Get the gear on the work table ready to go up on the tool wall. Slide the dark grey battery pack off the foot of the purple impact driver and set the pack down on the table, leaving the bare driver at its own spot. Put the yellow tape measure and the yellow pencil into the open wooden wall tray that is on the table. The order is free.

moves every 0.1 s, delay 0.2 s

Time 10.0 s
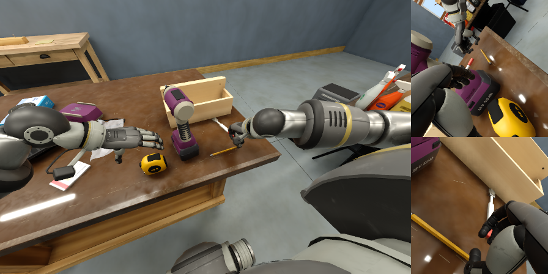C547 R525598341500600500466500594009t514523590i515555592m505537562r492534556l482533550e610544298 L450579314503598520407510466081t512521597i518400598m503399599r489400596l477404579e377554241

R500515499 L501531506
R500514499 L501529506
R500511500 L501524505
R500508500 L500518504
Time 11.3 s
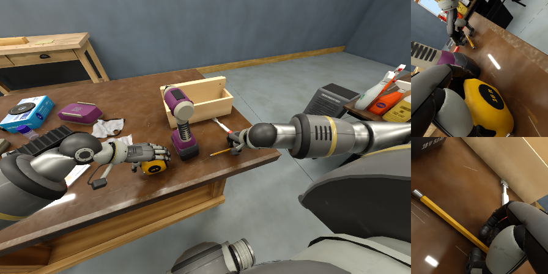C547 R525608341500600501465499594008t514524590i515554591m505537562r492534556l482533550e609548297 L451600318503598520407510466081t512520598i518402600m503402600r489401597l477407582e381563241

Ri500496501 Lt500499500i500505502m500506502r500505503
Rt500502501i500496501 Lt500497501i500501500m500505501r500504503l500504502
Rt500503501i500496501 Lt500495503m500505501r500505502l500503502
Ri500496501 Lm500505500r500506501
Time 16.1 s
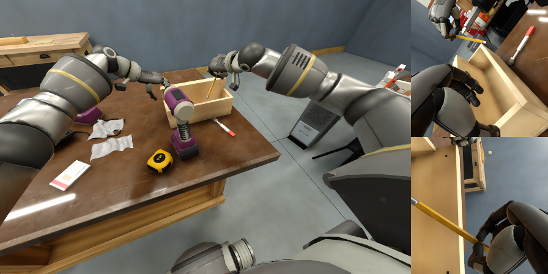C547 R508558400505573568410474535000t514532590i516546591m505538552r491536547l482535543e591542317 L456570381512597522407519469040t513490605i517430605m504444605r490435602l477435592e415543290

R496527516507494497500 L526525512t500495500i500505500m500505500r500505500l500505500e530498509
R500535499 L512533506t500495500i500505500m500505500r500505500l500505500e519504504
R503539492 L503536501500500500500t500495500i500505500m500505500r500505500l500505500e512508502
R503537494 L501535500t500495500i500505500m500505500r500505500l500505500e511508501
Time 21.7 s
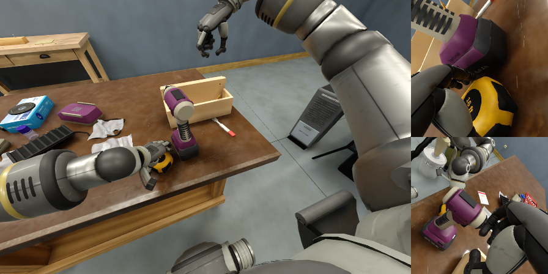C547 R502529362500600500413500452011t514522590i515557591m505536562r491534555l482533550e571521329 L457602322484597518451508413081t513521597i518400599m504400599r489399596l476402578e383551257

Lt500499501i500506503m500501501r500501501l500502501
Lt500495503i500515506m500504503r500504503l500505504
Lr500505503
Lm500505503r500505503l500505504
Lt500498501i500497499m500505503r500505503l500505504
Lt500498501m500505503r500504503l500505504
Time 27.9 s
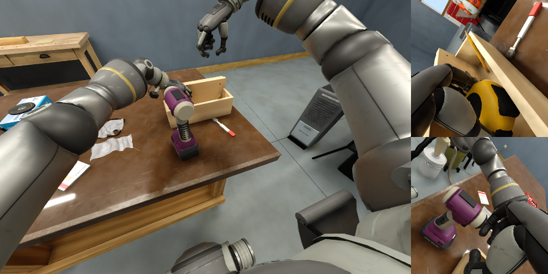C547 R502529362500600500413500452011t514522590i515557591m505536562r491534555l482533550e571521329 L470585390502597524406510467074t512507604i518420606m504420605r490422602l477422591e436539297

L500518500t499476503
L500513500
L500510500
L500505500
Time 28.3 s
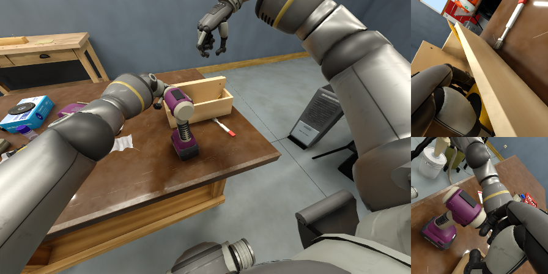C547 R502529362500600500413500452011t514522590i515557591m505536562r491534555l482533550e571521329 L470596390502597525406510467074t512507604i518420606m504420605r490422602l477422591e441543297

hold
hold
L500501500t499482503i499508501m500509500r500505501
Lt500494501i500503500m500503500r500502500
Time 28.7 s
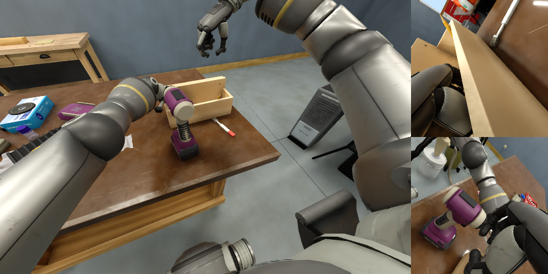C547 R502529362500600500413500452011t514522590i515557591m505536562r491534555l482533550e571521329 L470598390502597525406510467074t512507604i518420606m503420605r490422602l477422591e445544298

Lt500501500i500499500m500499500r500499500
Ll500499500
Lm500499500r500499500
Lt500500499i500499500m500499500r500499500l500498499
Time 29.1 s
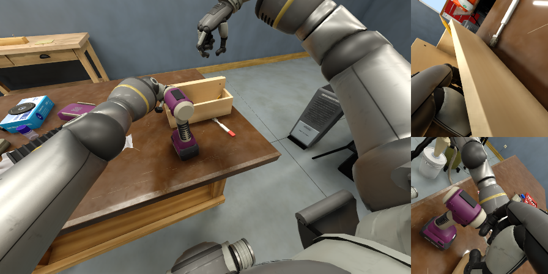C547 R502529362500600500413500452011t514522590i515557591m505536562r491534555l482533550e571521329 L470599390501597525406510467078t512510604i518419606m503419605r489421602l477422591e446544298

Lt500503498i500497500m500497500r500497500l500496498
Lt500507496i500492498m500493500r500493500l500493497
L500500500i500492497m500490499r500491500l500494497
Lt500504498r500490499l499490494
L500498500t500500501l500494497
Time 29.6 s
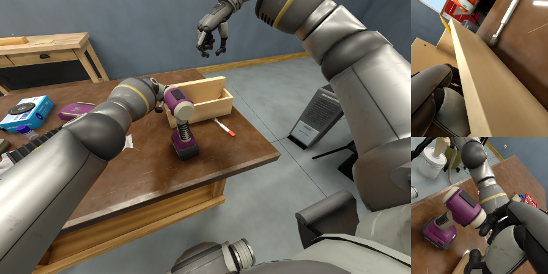C547 R502529362500600500413500452011t514522590i515557591m505536562r491534555l482533550e571521329 L470599390501597525406510467081t512512602i518414605m503416605r489417602l477421590e446544298

L500489500t501500500m500498499l499493496
R500500500 L500478500i500496498
L499467500t500499500r500499499e476485499
L499460499t500498501
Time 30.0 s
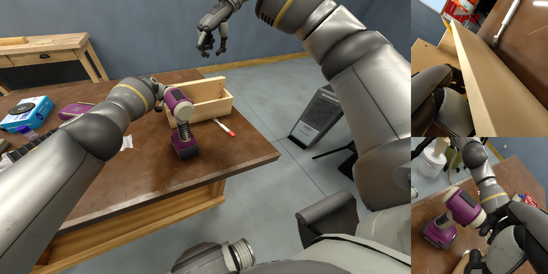C547 R502529362500600500413500452011t514522590i515557591m505536562r491534555l482533550e571521329 L470597390502597525406510467081t512516601i518412605m503408604r489408601l477411585e443544298

L494458497l500499499
L487462493
L472471486
L459481479
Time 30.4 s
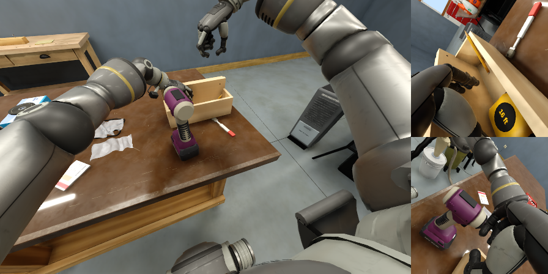C547 R502529362500600500413500452011t514522590i515557591m505536562r491534555l482533550e571521329 L469583389501597525406510467081t513514601i517412604m503407604r489407601l476410585e432537297

L452487476l500498499e449495478
R499500499 L453490476e455495476
R493503493 L454490474l499498499e458497474
R485505487 L457491471500500500500l499498499e459498470
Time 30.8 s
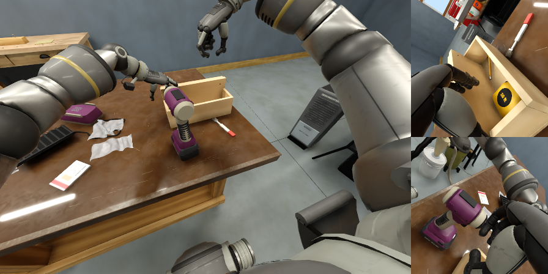C547 R502529362500600500413500452011t514522590i515557591m505536562r491534555l482533550e571521329 L453571381501597525406510467081t513513602i517412604m503407604r489407600l477412585e413533290

R481507483 L466493462502499501500e457498463
R480507482 L480497454503497503500
R480507481 L498501449503496504500
R480508482 L513506449504496504500
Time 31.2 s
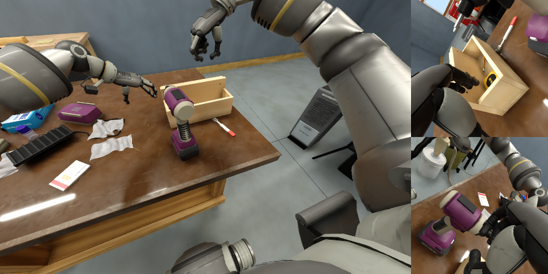C547 R497531357500600500413500452011t514522590i515557591m505536562r491534555l482533550e571522329 L435567368500597526406510466081t513513602i517411604m503407604r489407600l476409584e394532276

R480508483 L521508450504496505500e477494465
R480508482 L525508450504497505500e482492471
R480507481 L526507450505497505500e486494475
R480507482 L526509450504496504500
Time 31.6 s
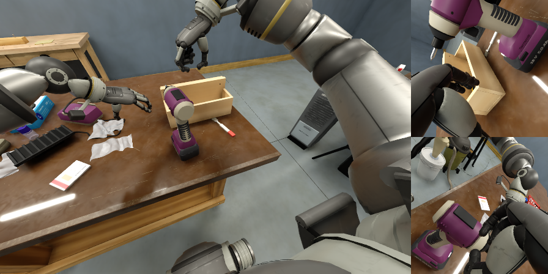C547 R488535350500600500413500452011t514522590i515557591m505536562r491534555l482533550e568524330 L438569346492594532408505460081t513513602i517411604m503407604r489407600l476409584e380531258

R482506485 L527508452505496505500
R486505487 L530510455506496506500
R492503493 L537513466510496507500
L543515480513497509500
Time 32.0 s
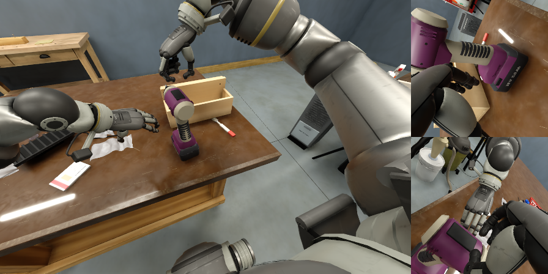C547 R479537342500600500413500451011t514522590i515557591m505536562r491534555l482533550e565525331 L449572325483591539410502456081t513513602i517411604m503407604r489407600l476409584e375530249

L545515496515498509500
L544514507516499509500
L540513510515500508500e538525541
L534511510513500507500
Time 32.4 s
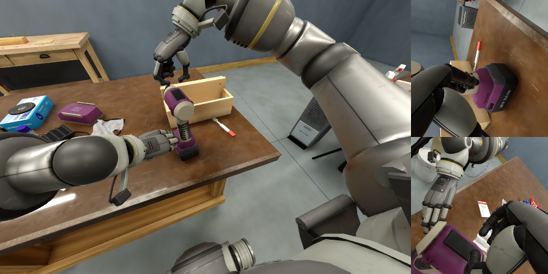C547 R477538340500600500413500452011t514522590i515557591m505536562r491534555l482533550e563526331 L463577315472582551412499452081t513513602i517411604m503407604r489407600l476409584e382540261

L525508508510500505500
L517506506507500504500
R499500500 L509503503504501502500
hold
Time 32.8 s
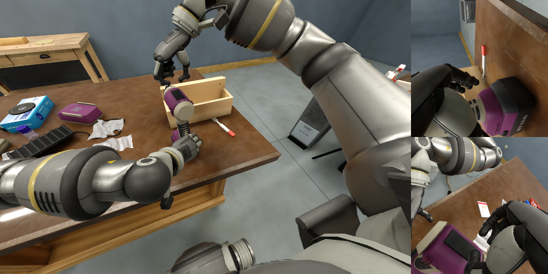C547 R477538341500600500413500452011t514522590i515557591m505536562r491534555l482533550e563526331 L480583320463565567413500451081t513513602i517411604m503407604r489407600l476409584e397550275

hold
hold
hold
Rt500495504i499507503m500501504r500500501
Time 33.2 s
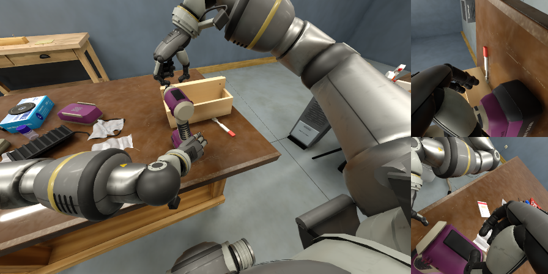C547 R477538341500600500413500452011t514522590i515557591m505536562r491534555l482533550e563526331 L482583321462561569412500452081t513513602i517410604m503407604r489407600l476409584e400552277

Rt500481512i499524507m499509519r500501513l500499504 L500500500
Rt500463509i501540504m498538534r497521536l499505524
Rt499454496i503542496m498566525r497556538l495533538
Rt497464488i504528492m499565508r498574518l492567520
Rt498480488i503516493m500542494r499558498l491567497
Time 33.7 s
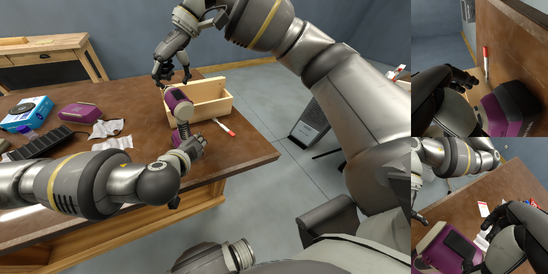C547 R477538341500600500413500452044t514505601i514579599m504545582r491535571l482531557e563526331 L482583321462562569412500452081t513513602i518410604m503407604r489407600l476409584e400552277

Rt500493493r501528491l496541484
Rr501509495l500514488
R500501500t501501501i500498501m500499501r501499502l503497503 L500501501t500502499i500497498m500498499r500498499l500499499
R500508500t500505505i500494505m500495505r501494505l503492507 L502507509t500506497i500491495m500495497r500495497l500496497
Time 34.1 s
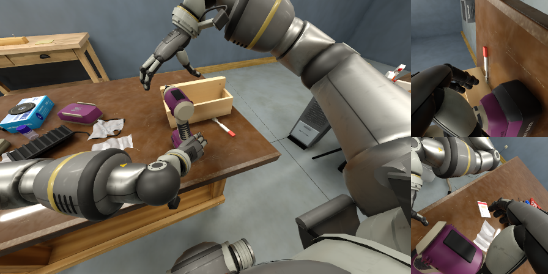C547 R477538341500600500413500451081t512470590i517609591m503608592r488606591l474597578e563526331 L482583321462562569412500452081t513513602i518410604m503407604r489407600l476409584e400552277

R501516500t500509507i500491507m500492507r500490508l502489510 L504514517500499500500t499507497i500489494m500494496r500494497l501496497
R501522500t500511508i500490508m500490508r500489508l501494505e506508499 L503519520t500505497
R500524500t500509506i500489508m500489508r500489507l500496503e506508499 L500521519t500502499l500497497
R500523499i500493504r500494503l500497502 L496522517r500499499
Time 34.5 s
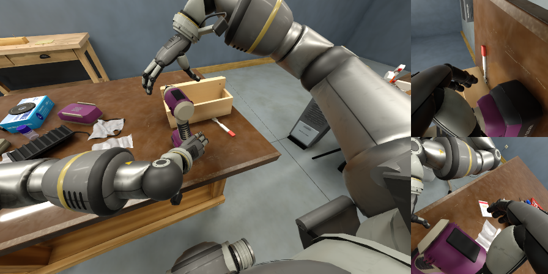C547 R477542340500600500413500451081t513473593i518605594m504606595r490604594l476596580e564528331 L483586325462562569413500451081t513518599i517405602m503403601r489403598l476407582e401553277

R500522499t500505503i500493504m500494503r500496502 L493522514e499505496
R500519500t500505503m500498501 L493521512
R500515500t500504501i500492503m500496501 L494516510
R500508500t500495497i500498501m500498501 L497509505
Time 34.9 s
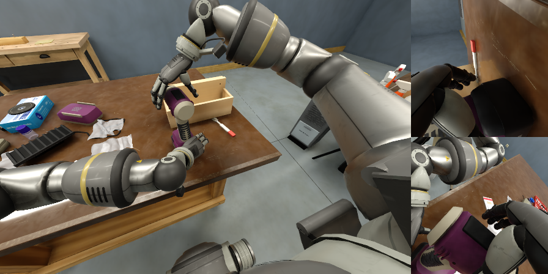C547 R477552340500600500413500452081t513483600i518595601m504595603r490594600l477591583e566531330 L482596332462562569413500451081t513519598i517402600m503401600r489401597l477406581e402556276

Rt500498499 L499503501
Rt500502501i500501499 Li501497497
Rt500519505i500492502m500496501 Li501497496
Rt500503501i500498501m500498501r500498501l500499501 Lt500498501i500505502m500501501r500502501l499506505
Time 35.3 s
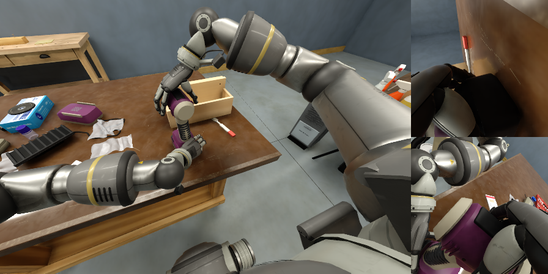C547 R477556340500600500413500451081t513482600i518591603m504592604r490593601l477590584e567534330 L480600335462562569413500451081t513519598i517402600m503401600r489400597l477406581e401558275

Rt500502501i500499501m500496501r500495502l500496503 Lt500495503i500509504m500505503r500505503l499509506
Rt500497500i500498501m500496501 Li500502501
Ri500497501r500495501 Lt500496502i500499499m500505503r500505503l500501501
Rt500502501i500496500m500494500r500495500l500498501 Lt500496502m500505503r500505503
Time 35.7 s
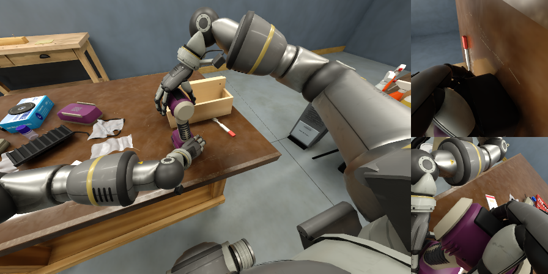C547 R477556340500600500413500451081t513491603i518588604m504590605r490591601l477590584e567534330 L480600335462562569413500451081t513518599i518405601m503402601r489402598l477411585e401558275

Rt500502501i500496500r500496500 Lt500495502r500505503
Rt500503501i500496500m500495500r500496500 L499500500500500500500m500505502r500505502
Rt500506501i500495500m500495500r500496500 Lm500505501r500505501
Rt500506500i500495500m500495500r500496500 Lt500501500m500505500r500505500
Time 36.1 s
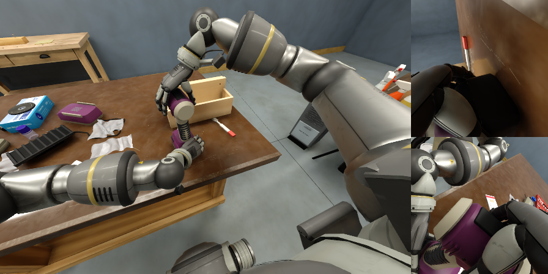C547 R477556340500600500413500452079t513491604i518583605m504583605r490585602l477586587e567534330 L480600335462562569413500451081t513513602i518404600m503409604r489408601l477412586e401558275

Rt500505500i500496500m500495500r500496500 Lm500505500r500504500
Rt500504500i500495500m500495500r500496500 Lt500501500m500505500r500504500
Rt500505500i500495500m500495500r500496500l500504498 Lm500505500r500505500
Rt500505500i500495500m500495500r500495500 Lt500489503i500503501m500502500r500499500
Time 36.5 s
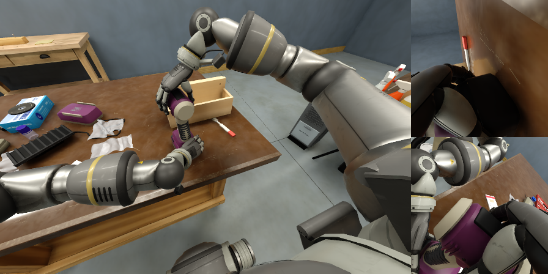C547 R477556340500600500413500451067t513498604i517577605m504578605r490580602l477586587e567534330 L480600334462562569413500451081t513513602i518404600m503414605r489415602l477412585e401558275

Rt500505500i500495500m500495500r500495500 Lt500472505i500511504m500506501l500501501
Rt500505500i500495500m500495500r500495500 Lt501457502i499519505m500511500l500502501
Rt500505500i500495500m500495500r500495500 Lt501456500i499519504m500514500r500504501l500503502
Rt500499500i500495500m500495500r500495500 Lt501458497i499516504m500524498r501507501l500504502
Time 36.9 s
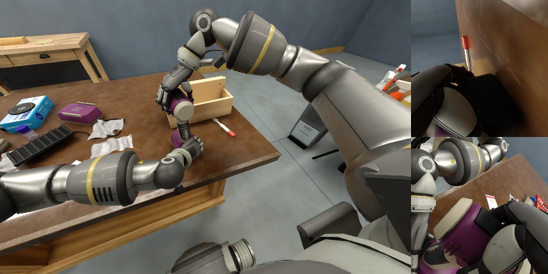C547 R477556340500600500413500451057t513503605i517572605m504572605r490575602l476589585e567534330 L480600335462562569413500451081t513511603i518405600m503415605r489416602l477412586e401558275

Rt500499500i500501500m499495500r500495500 Lt501458495i500521505m501525498
Rt500502500i500499500m499500500r500494500l500499501 Lt500458495
Rt501520499i500493499m500498499l500498501 Li500523505l501501500
Rt502536493i500483497m500494498r500497499
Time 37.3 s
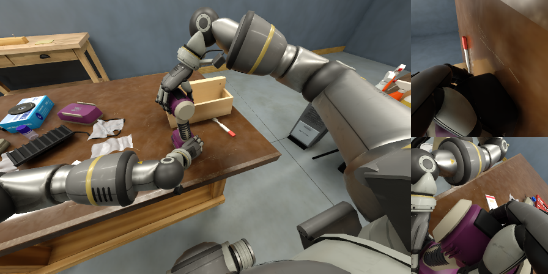C547 R477556340500600500413500451052t513503604i517568605m504567605r490569602l476590585e567534330 L480600334462562569412500452076t514501605i517412604m503414605r489415603l476413586e401558275

Rt504544488i500478495m501489497r500495499l500498501 L500501501i499525504l500499499
R499496500t503540488m500489497r500494499l500501500 L499502501i499526504r500505500l499497499
R499493500t503540488i499476495m500486497r500493499 L499504501
R499490500 L499505501i499522503r500505500
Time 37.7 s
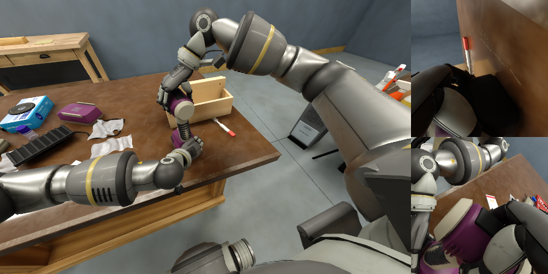C547 R477556340500600500413500451044t513510604i518567605m503566605r490569602l476587586e567534330 L481600334462562569412501452076t514503604i518412604m503417606r490417603l477414586e401558275

R499486499l500498501 L499506500t500457495r501506500l500502501
R499483499t504541487i499476495m501487497r500494499l500498501 L499507500
R499481499l500497501 L499508499
R499480499l500497502 L500508498t502457496r501508501l500499499
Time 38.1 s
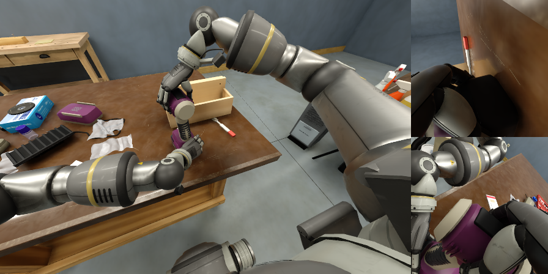C547 R478555340501600499413500451045t512510604i518567605m503566606r490569602l477587586e567533330 L481600335462561570412501452075t512503604i517414605m502417606r489418602l476411585e401558275

R501486500
R501485501t503540487m500487496l500498501 L500505498
R500482501 L500503498
R500481500 L500501498
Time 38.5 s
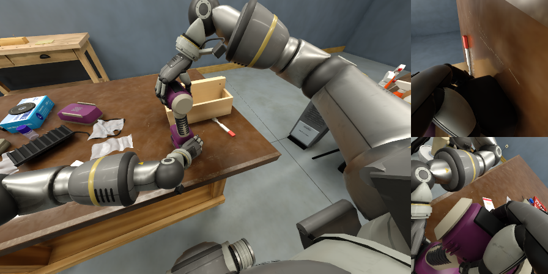C547 R477549340500600500413500451044t513510604i517568605m503566606r489569602l477582589e566531331 L480601335462561570413502451075t510503604i516414605m502417606r488418602l476412585e401559275

R500481499 L500499498t503457496i501520504r502507501
R501486499
R501493499
hold
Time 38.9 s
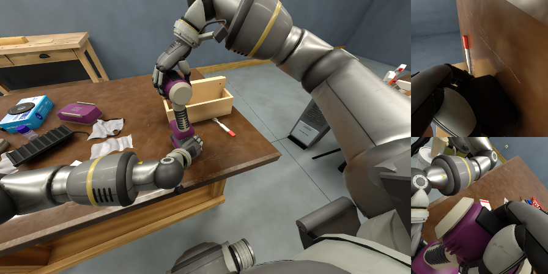C547 R477543340500600500413500451044t514511604i517568605m503566606r489569602l477581589e565528331 L480600335462562569413501451075t512503604i517414604m502417606r488418602l476412585e401558275

hold
Rt501540487l500498501 L500500499t500457496i499523504r501505500
hold
hold
R500497499
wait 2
R500496499501500500500 L492499494
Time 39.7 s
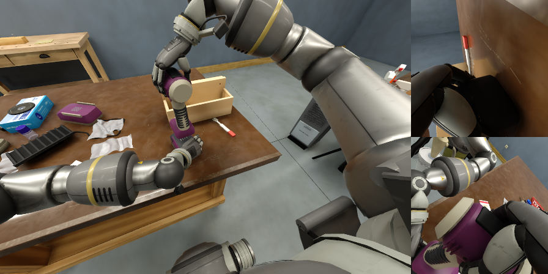C547 R477542340500600500413500451044t514511604i516568605m503566606r489569602l477580590e564527331 L480600335462562569413501451076t513503604i518412605m503418606r489419603l476412585e401558275

R500496498 L482497490
R499496498501499501500 L472496486t499457496i499521504r501506501e476489481
R499498499t500540487 L466496485e472487476
R500506499501500500500 L461497484e469487469
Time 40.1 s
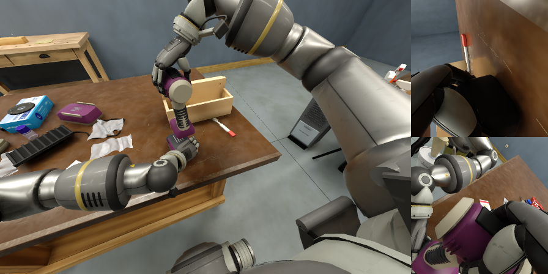C547 R477542340500600500413500452044t514511604i516568605m503566606r489569602l477580590e564527331 L477600332462562569413500451076t514504604i518412605m503417606r489419603l476412585e398558272

R500516499 L460497484e470488465
R500526499 L464498486e475489467
R501532499e507514497 L472500488e482492473
R501534499e507515497 L480502491e488495479
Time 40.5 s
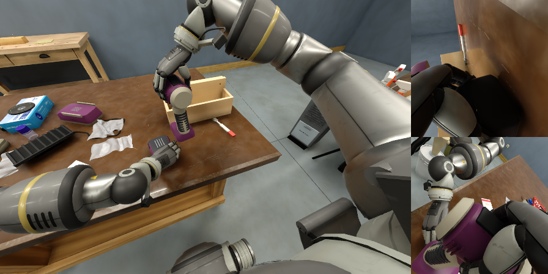C547 R477548340500600501413501451044t513510604i516568605m503566606r489569602l477580590e565529331 L459599326462562569413500451077t513504604i518412604m503418606r490419603l476412585e385552259

R500533499e505515497 L486503493e492497485
R500527499e504513497 L492503495
R501521499e503510498
R500514500e502507498
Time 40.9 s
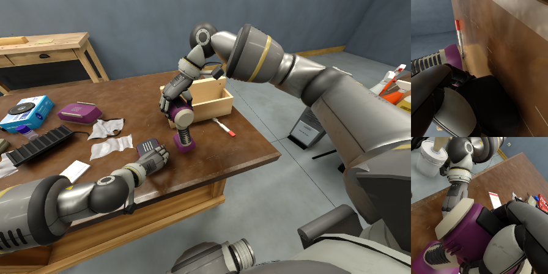C547 R477564340500600501413501451044t513510604i516568605m503566606r489569602l477580590e568536329 L451600322462561569412501452076t513504604i518412605m503418606r489419603l476412585e379550249

R500510499e501505499
R500506499e501503499
R500504499e501502499
Re501500500
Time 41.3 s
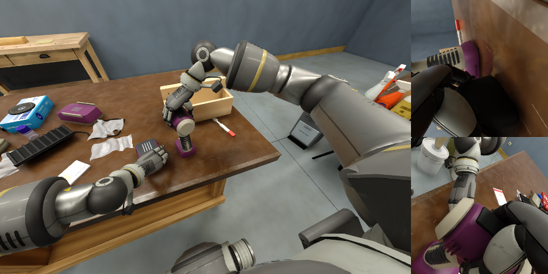C547 R477571340500600501413501451044t513510604i516568605m503566606r489569602l477580590e568540329 L450600322462561569412501452077t513504604i518411604m503418606r489419603l476412585e378550248

hold
Rt500540488i501476495l501500500
R500500500 Lt499457496i498521503m503521497r501505500
R500504499t500531493i501482497m501491498r501495500 L499501499t499467499i499515503m502516499r501504500
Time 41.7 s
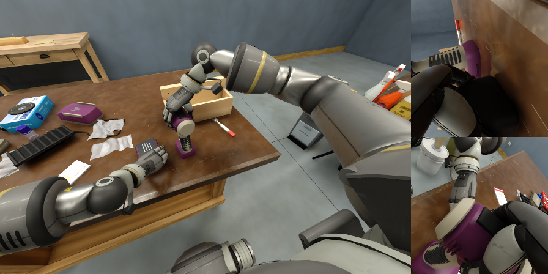C547 R477572340500600501413500451043t512510604i516567605m503566605r489569602l477580590e569541328 L450600322462562569413501451077t512504604i518412604m502418606r489419603l476412585e378550249

Rt500511499i500494500m500497500r500498500l500499500 Lt499489501i500504501m501505500r500501500
Rt501500500i499501500m499500500r499500500l499499500 Lt500501500i500498500m499500500r500500501
Rt501500500m499501500r500501500l499500500 L500501500t500502500i500498499l500499499
Rt501500500i499501500 Li500499500m500501500r501500500l500498499
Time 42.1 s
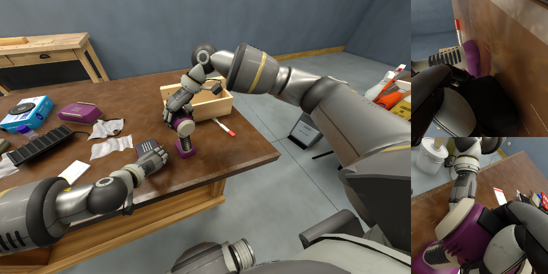C547 R477572340499600502413500451045t512509604i518568605m503566606r489569602l477581589e569541329 L450600322462561569413501451077t512504604i517412604m503416606r489418603l476412585e378550249

Ri500501500m500502500r500502500l500502499 Lt500501500i501500500m501500500r501500500
Rt500499500i500503500m500503500r500504500l500503499 Lt501502500i501497498m501498500r500497500l500497498
Rt500496500i500508500m501508499r500507500l500506497 L500500500t501507499i501495496m501493499r500493499l500494495
Rt500492501i500510501m501510500r500509500l500509495 Lt502512496i500489492m501489497r500488496l499491492
Rt501490501i501511501m501511500r500510500l500510493 Lt501513494i500487489m501490496r500489495l499491493
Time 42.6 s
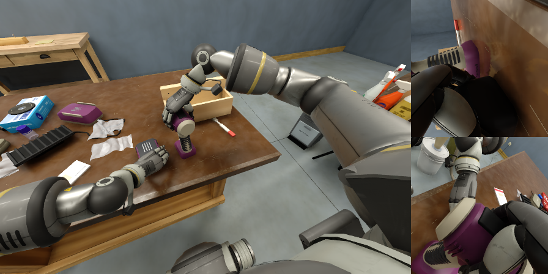C547 R477572340499600502413500451050t512507604i517570605m502568606r489571602l477582589e569541329 L450601322462562569413500451081t511508603i518407603m502415606r489416603l476409584e378550249

Rt501490500i501510500m500511500r500511500l500510493 Lt500506497i500491492l500495496
Rt500491499i501509499m500511500r500508500 Li500498498
Rt500494499r500507500l500504497 Li500503503m500499499l501501501
Ri500503499r500503500l500503498 Lt500498500i500505504
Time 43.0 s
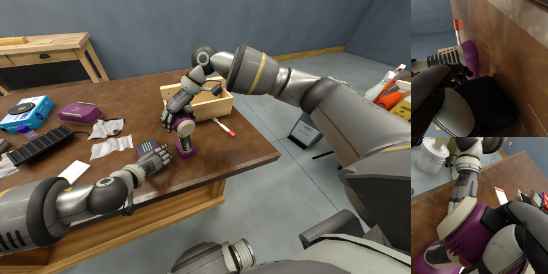C547 R477573340500600502413501451076t513495604i517585606m503582606r489585602l477593582e569541328 L450601322462562569413500451081t513520599i518395593m503404602r489403598l475399575e378550249

Ri500502499l500501499 Li500504503l501502502
Ri500502499l499500500 Li500503503l500502502
Rl499499501 Lt501500500i500503502l500502502
Ri500503499 Lt500500501i500503502l500503502
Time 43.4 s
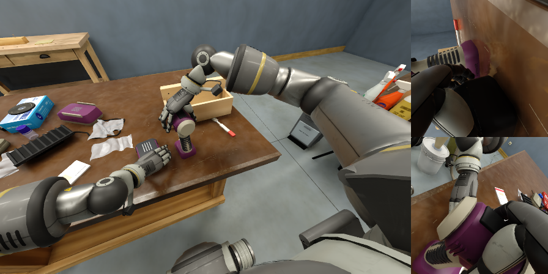C547 R477573340500600502413501451081t513490603i518588605m503588606r489589602l477596580e569541328 L450601322462562569413500451081t513518599i518400597m503403601r489403598l476401577e378550249

R500498501l500499501 L500498500t501500500l500503502
R500489501l500498501 L501491500t499500500l500502502
R500477500i500501500l500498502 L501482499
R500466500i500498501l500497502 L500473498t499500500l500501501
